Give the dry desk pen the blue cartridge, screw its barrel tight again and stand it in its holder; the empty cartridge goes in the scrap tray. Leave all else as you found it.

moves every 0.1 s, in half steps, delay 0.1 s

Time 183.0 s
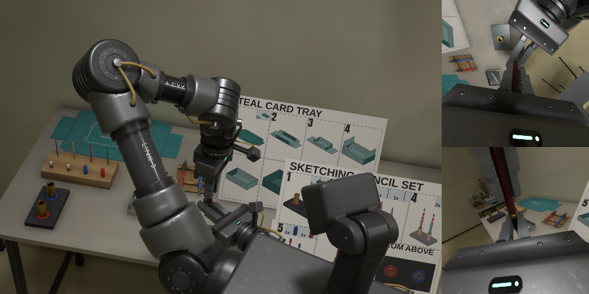C540 R508756502428500570570501572010e620770439 L513744497499600499440499420013e460650475

L500500500500586500500
L500500500500588498500
L500500500500588498500
L500500500500588500500
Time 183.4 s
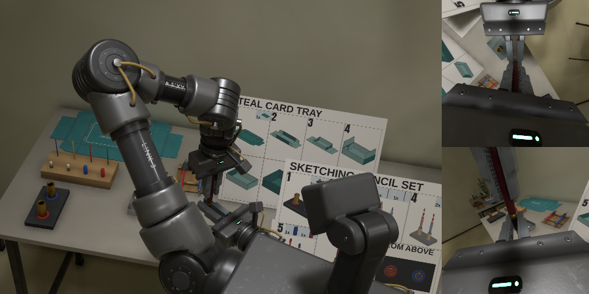C540 R508756502428501570570501572010e620770439 L513744497500600500405499467013e459650475

L502498500500588500500
L502498500500588500500
L502500500500586500500
L500500500500588500500
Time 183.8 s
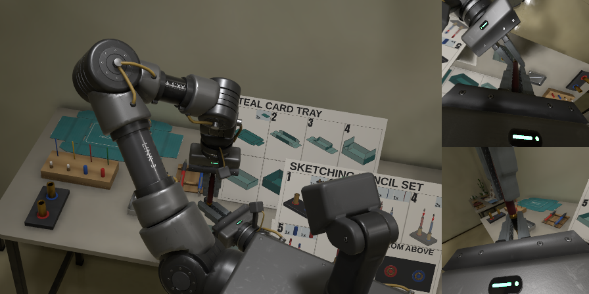C540 R508756502428500570570501572010e620771439 L513744497499600500402499519013e460650475

L500500500500588498500
L500500500498588498500
L500500500498586500500
L500500500500586500500
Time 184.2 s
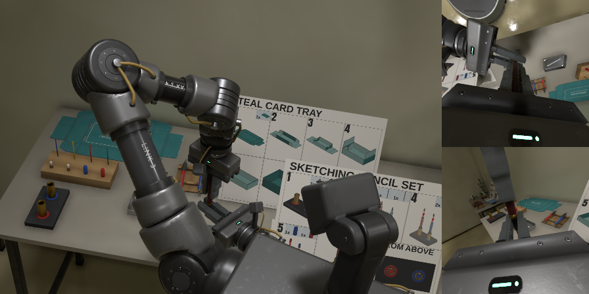C540 R508756501428500570570501572010e620771439 L513745497499600499429500571013e460650475

L500498500500588500500
L500498500500588498500
L500500500500588498500
L500500500500588500500
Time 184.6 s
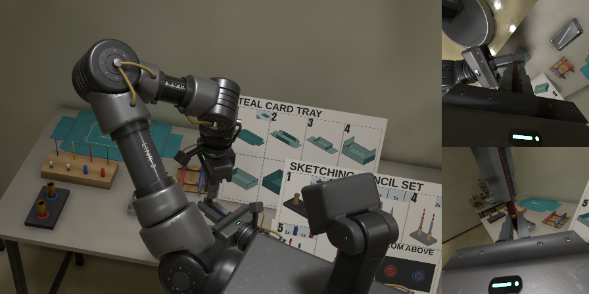C540 R508756501428500570570501572010e620771439 L512744497500600500488500599013e459650474

L500500500500588500500
L502500500500588500500
L500500502498586500500
L500500502498586500500
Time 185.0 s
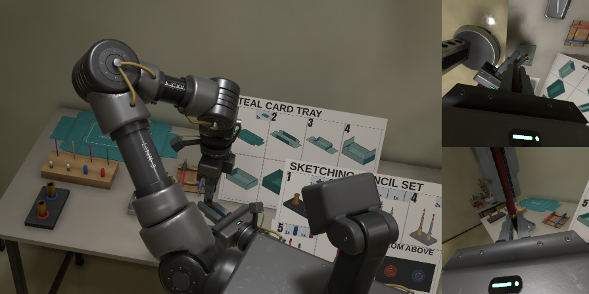C540 R508756501428500570570501572010e620771439 L513745497499600499539501592013e460650475

L500500502500588500500
L500500500500588500500
L500498500500586500500
L500498500500564500500
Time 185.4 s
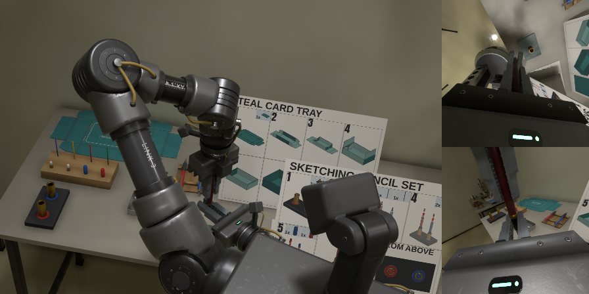C540 R508756501428500570570501572010e620770439 L513745498499600499584501554013e460650475

L500500500500532500500
L500500500
hold
hold
L500500500500500500515
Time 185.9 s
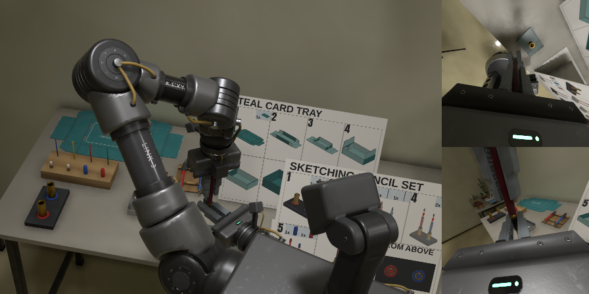C540 R508756501428500570570501572010e620770439 L513745498499600499591501542013e460650475

L500500500500500500509
hold
L500500498500500500497
hold
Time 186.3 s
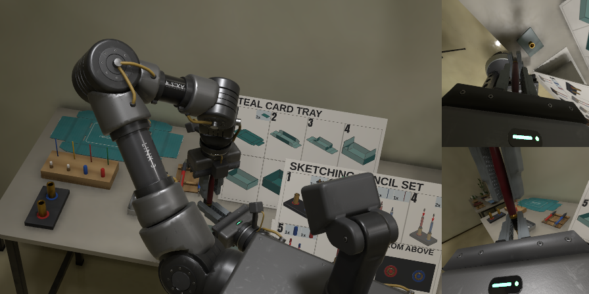C540 R508756501428500570570501572010e620771439 L513745498499600499591501542025e460650475

hold
L500498500500500500497
hold
hold
hold
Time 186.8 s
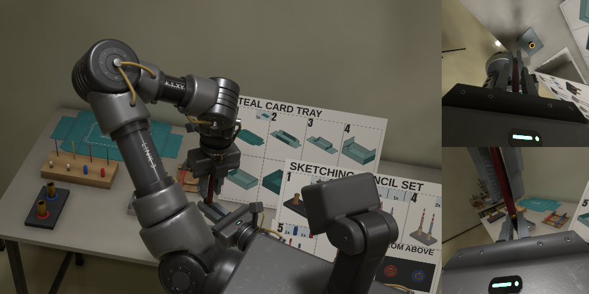C540 R508756501428500570570501572010e620771439 L512744498499600499591501542022e460650474

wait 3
L502500500500492500500
L502500500500470500500
L502500500500446500500
L500500498502434500500
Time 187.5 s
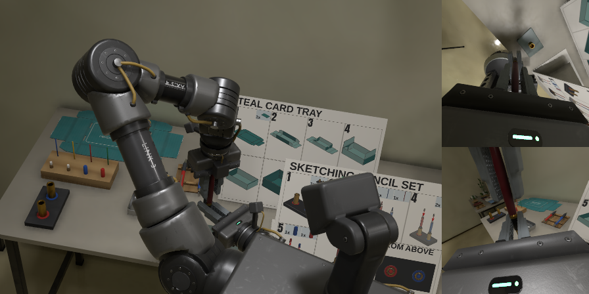C540 R508756501428500570570501572010e620771439 L513745498500600499585501553022e460650475

L500500498502432500500
L500500498500432500500
L500500500500432500500
L500500500500432500500
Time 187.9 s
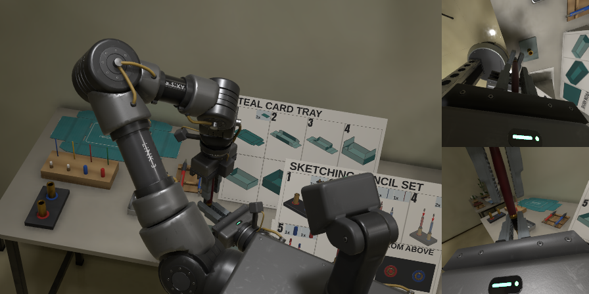C540 R508756501428500570570501572010e620771439 L513745497500600499547501588022e460649474

L500498500500432500500
L500498498500432500500
L500500498500432502500
L502500498500432502500
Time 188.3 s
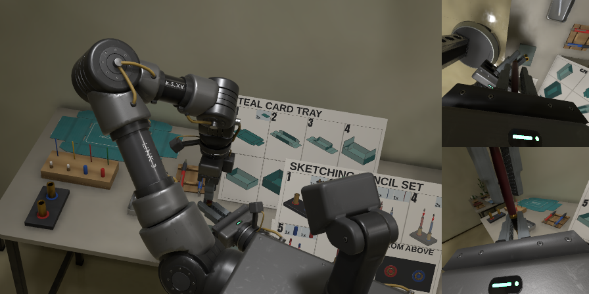C540 R508756501428500570570501572010e620771439 L513744497500600499508501600022e460649474

L502500500502432500500
L500500500502432500500
L498500500500432500500
L498500500500432500500
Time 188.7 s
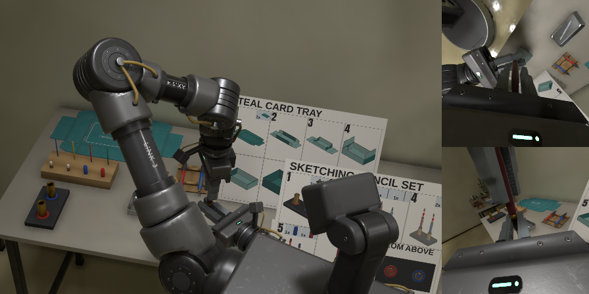C540 R508756501428500570570501572010e620771439 L513745497500600499458501591022e460648473

L500500500500432500500
L500500498502430500500
L502498498502432500500
L502498500500432500500
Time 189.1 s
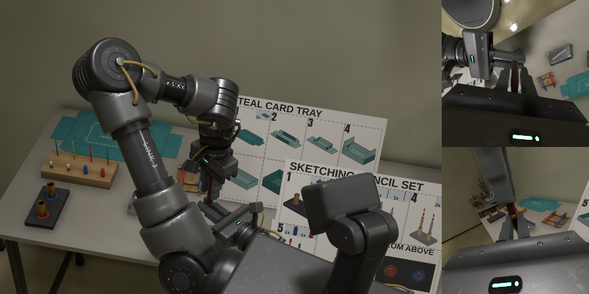C540 R508756501428500570570501572010e620771439 L513745497500600500425500566022e460648473

L500498500500432500500
L500500500500432500500
L500500500500432500500
L502500500500432500500
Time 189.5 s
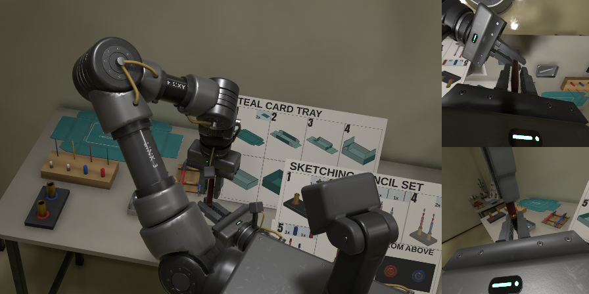C540 R508756501428500570570501572010e620771439 L513745498500600500403500526022e461648473

L502500500500432502500
L500500500500432502500
L500500498500432500500
L500498498502438500500
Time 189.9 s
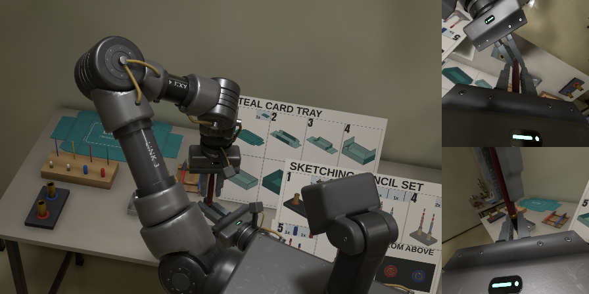C540 R508756501428500570570501572010e620771439 L513745498499600499402499480022e462647473

L498500500502462500500
hold
L500500500
hold
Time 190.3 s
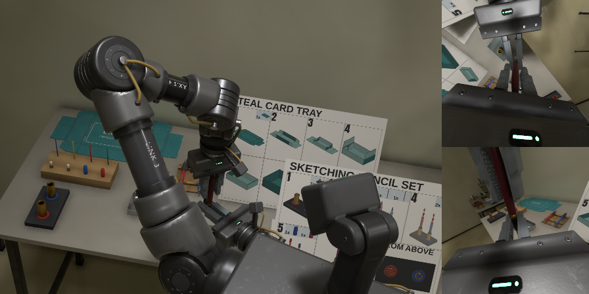C540 R508756501428500570570501572010e620771439 L513745498499600500409500458022e462647472

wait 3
L500500498500500500497
L500500498500500500497
hold
L500500500500500500497
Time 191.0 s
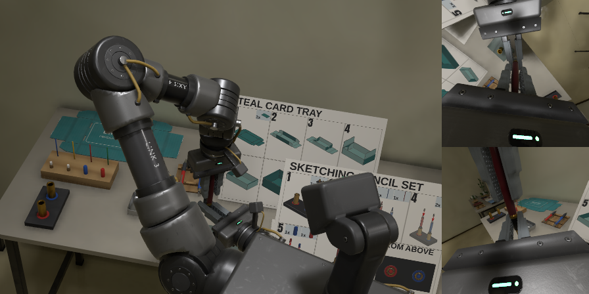C540 R508756501428500570570501572010e620771439 L513745497499600500409500458019e462647472

hold
L500500500500500500497
hold
L500498500500500500497
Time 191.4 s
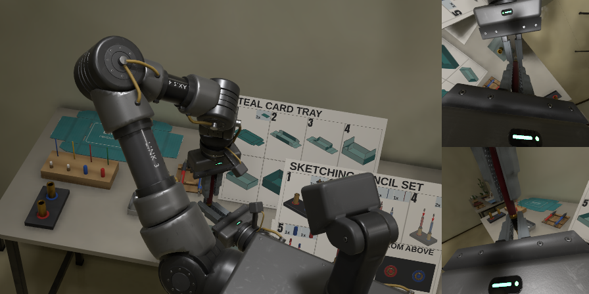C540 R508756501428500570570501572010e620770439 L513745498500600500409500458013e461647472

hold
L500500500500500500497
L500500500500500500497
L500500500500500500497
L502498498500500500497
L502498498500500500497
L500500500500500500497
L500500500500500500497
L500500500500500500497
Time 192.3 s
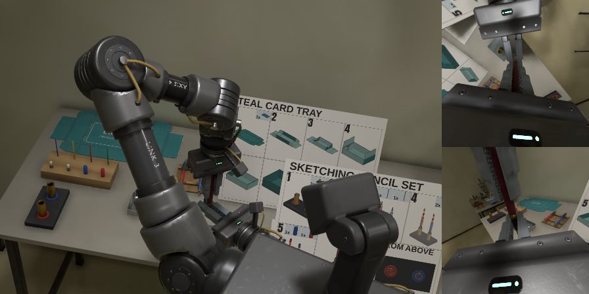C540 R508756501428500570570501572010e620770439 L513745498499600500409500458013e462647472

L500498500500500500497
L500498498500500500497
L500498500500500500497
L500500500
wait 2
L500498498500500500497
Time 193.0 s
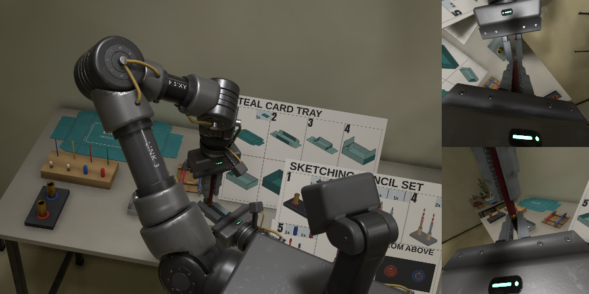C540 R508756501428500570570501572010e620770439 L513745498500600500409500458013e462647472

L500498498500524500497
L500500500500556500497
L502500500500580500500
L500500500498586500500
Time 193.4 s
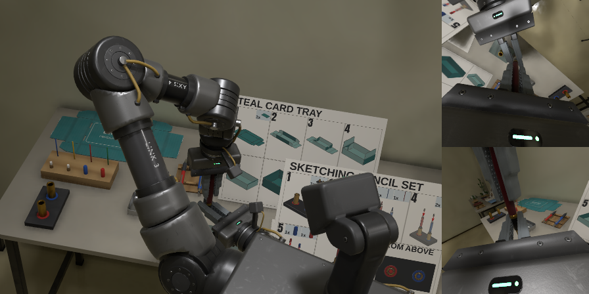C540 R508756501428500570570501572010e620770439 L513745497500600500401500488013e461647472

L500498500498588500497
L500500500500588500497
L500500500500588500497
L500500500500588500497
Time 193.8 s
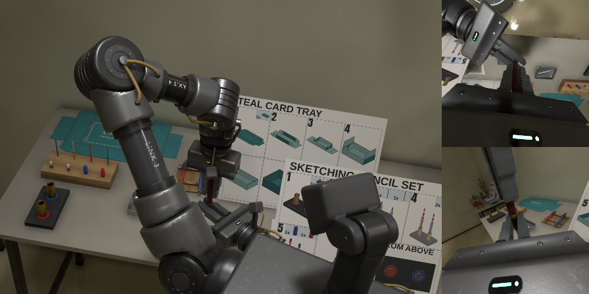C540 R508756501428500570570501572010e620770439 L513745498499600500411500546013e462647473

L500500500500588500497
L500500500500588500497
L500498500498588500497
L500498500498588500497
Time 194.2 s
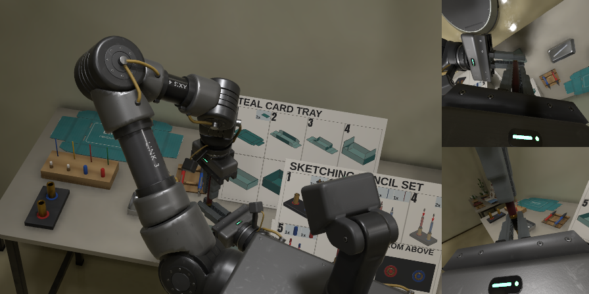C540 R508756501428500570570501572010e620770439 L513745498499600499459501591013e462647473

L500500500500588498497
L500500498500588498497
L500500498500588500497
L500500498500588500497
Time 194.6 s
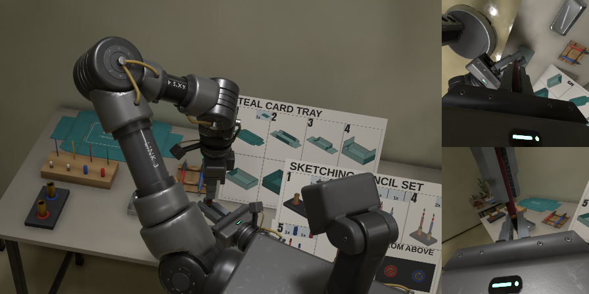C540 R508756501428500570570501572010e620770439 L513745497500600499518501598013e461647473

L500500500500588500497
L500500500498588500497
L500500500498588500497
L500500500500588500497
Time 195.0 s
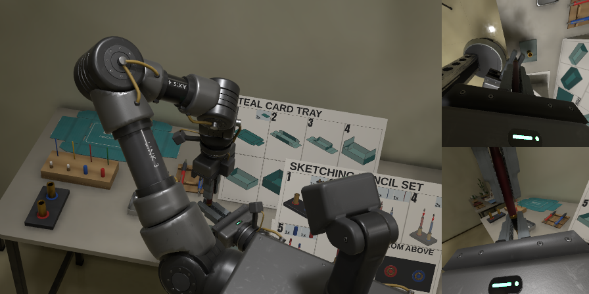C540 R508756501428500570570501572010e620770439 L513745497500600499570501571013e461647473

L500500500500586500497
L500498500500564500497
L500500500500532500497
L500500500500508500497
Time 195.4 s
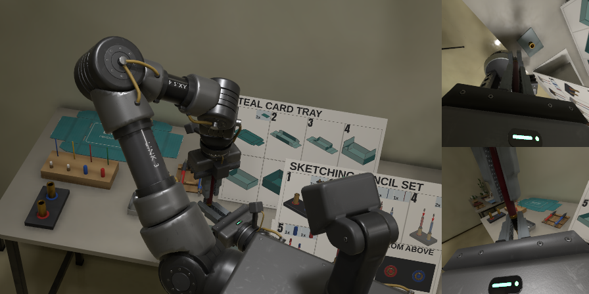C540 R508756502428500570570501572010e620770439 L513745497499600499591501542013e461647473

L500500500500500500497
L500500500500500500497
L500500500500500500497
L500498500500500500497
L500498500500500500497
L500500500500500500509
hold
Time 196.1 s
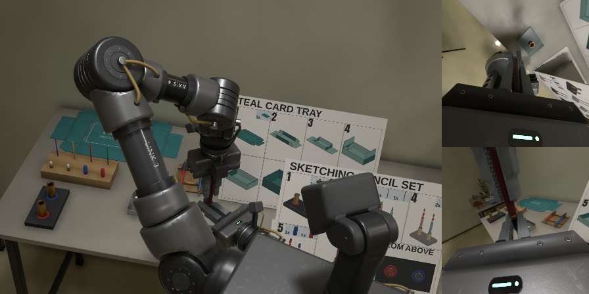C540 R508756501428500570570501572010e620770439 L513745497500600499591501542013e461647473

hold
hold
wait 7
L500500498500492500500
L500500498500470500500
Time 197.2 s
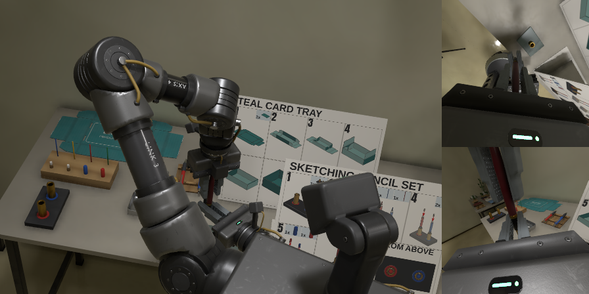C540 R508756501428500570570501572010e620771439 L513745497500600499589501545022e461648473

L500500500500446500500
L500498500500434500500
L502498500502432500500
L502500498502432500500
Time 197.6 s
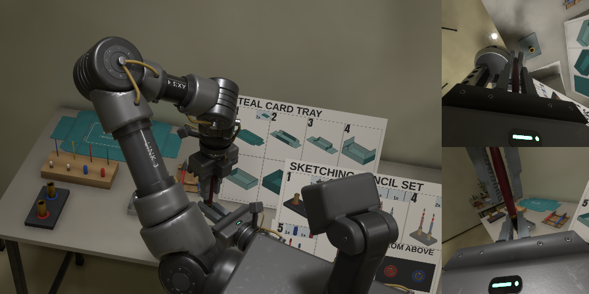C540 R508756501428500570570501572010e620771439 L513745497500600499566501575022e461647473

L500500498500432500500
L500500500500432500500
L500500500500432500500
L500500500500432502500
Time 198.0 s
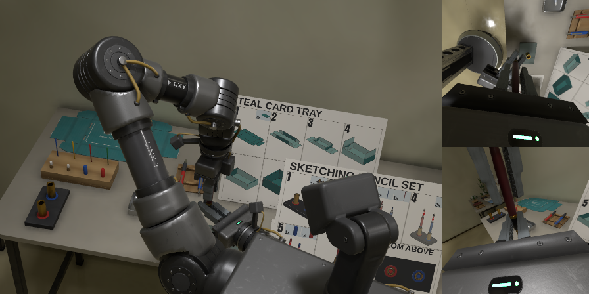C540 R508756501428500570570501572010e620771439 L513745497500600499526501597022e461647472

L500498500500432502500
L500498500502432500500
L500500500502432500500
L500500500500432500500
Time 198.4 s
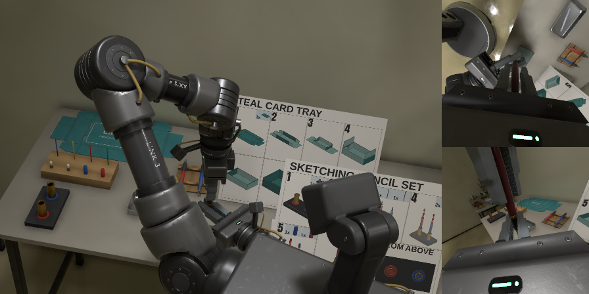C540 R508756501428500570570501572010e620771439 L513745497500600500480500598022e462646472

L500500500500432500500
L502500500500432500500
L500500498502432500500
L500500498500432500500
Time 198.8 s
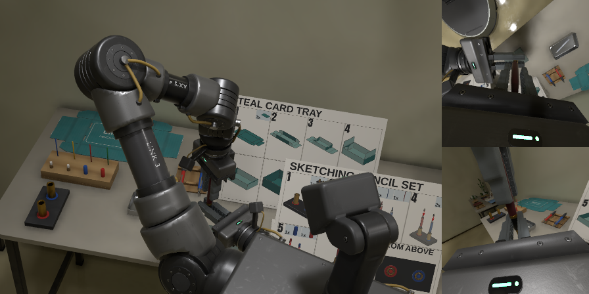C540 R508756501428500570570501572010e620771439 L513745498500600500438500578022e462646472

L500500498500432500500
L500500500500432500500
L500500500500432502500
L500498500500432500500
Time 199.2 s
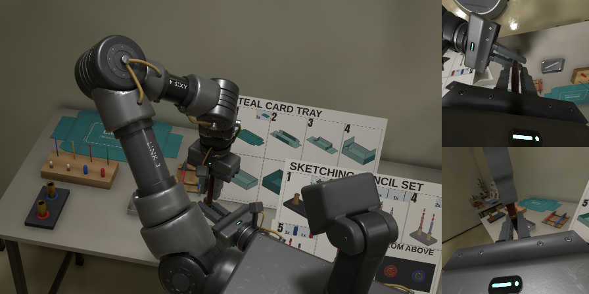C540 R508756501428500570570501572010e620771439 L513745497500600500409500542022e462646472

L500498498502432500500
L500500498502432500500
L500500500500432502500
L500500500500432500500
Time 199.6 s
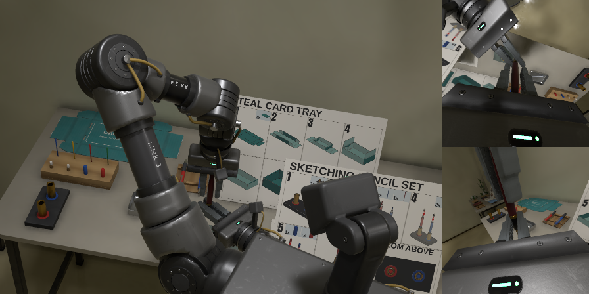C540 R508756501428500570570501572010e620771439 L512745497499600500400499497022e463645471

L500500500500432500500
L500500500500440500500
L500498500500462500500
hold
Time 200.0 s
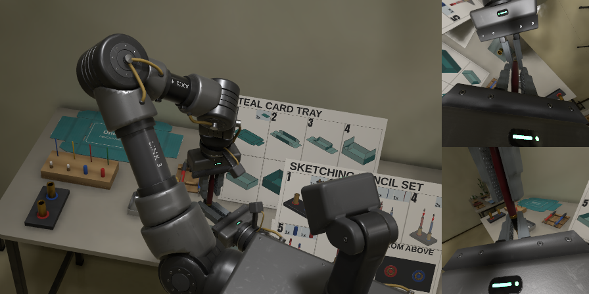C540 R508756501428500570570501572010e620771439 L512745497499600500409499459022e463645471

hold
hold
L502500500
hold
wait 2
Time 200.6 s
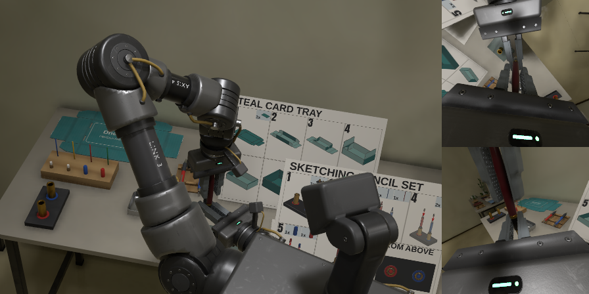C540 R508756501428500570570501572010e620771439 L513745498499600500409499459022e464645471

L500500498500500500497
L500500498500500500497
hold
L500500500500500500497
hold
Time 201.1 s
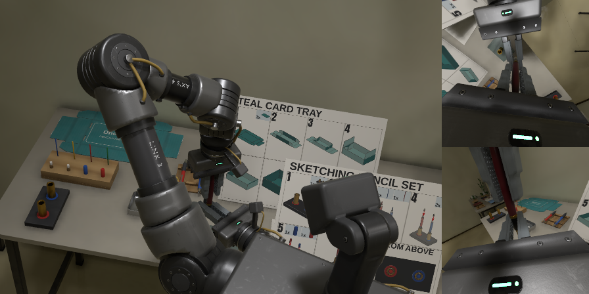C540 R508756501428500570570501572010e620771439 L513745497499600500409499459017e464645471

L500500500500500500497
hold
L500500500500500500497
hold
L500500500500500500497
L500500500500500500497
L500498500500500500497
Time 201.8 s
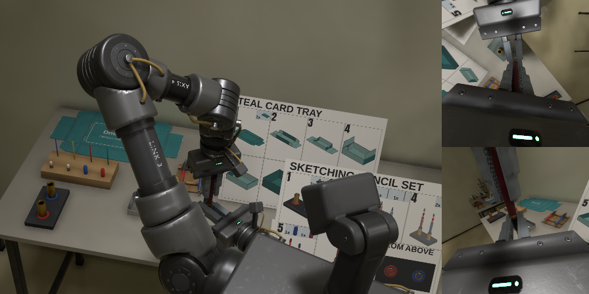C540 R508756501428500570570501572010e620771439 L513745497499600500409499459013e463645471

L500498500500500500497
L500500500500500500497
L500500500500500500497
L500500500502500500497
L500500500502500500497
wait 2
L500500500500500500497
L500500500500500500497
L500500498500500500497
L500498498500500500497
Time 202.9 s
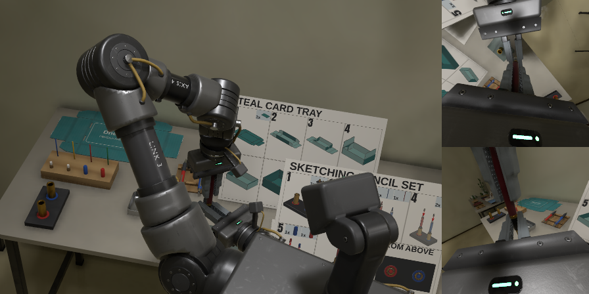C540 R508756501428500569569501572010e620770439 L513745497499600500409500459013e463645471

L502498500500500500497
L502500500
hold
L500500500500500500497
L500500500500510500497
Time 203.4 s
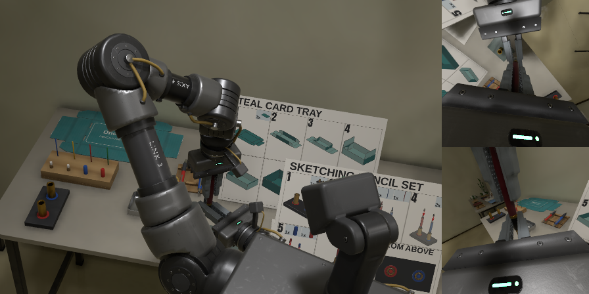C540 R508756501428500570570501572010e620771439 L513745497499600500409499459013e464645471

L500500500500540500500
L500500498500568500500
L500500498500584500500
L500500498500588500500
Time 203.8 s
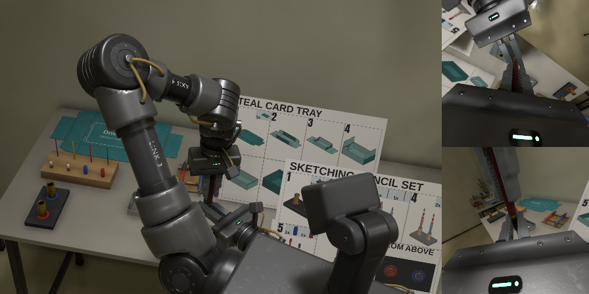C540 R508756501428500570570501572010e620771439 L513745497499600500400499495013e463645471

L500500500500588500497
L500500500498588500500
L500500500498588500497
L500500498500588500497
